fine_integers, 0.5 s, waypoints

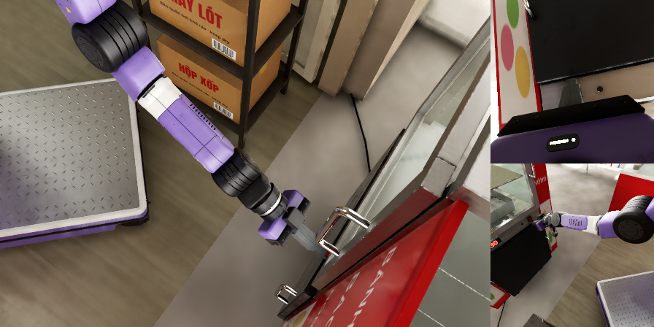R 781 -558 621, 62 -61 -50, 70 72 -1, 0. Camera 533 -738 1596, 12 38 -92, 98 -19 5
78083,-55760,62074,7982,19754,-4686,0

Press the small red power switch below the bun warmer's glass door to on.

78069,-55676,63218,7985,19737,-4690,0
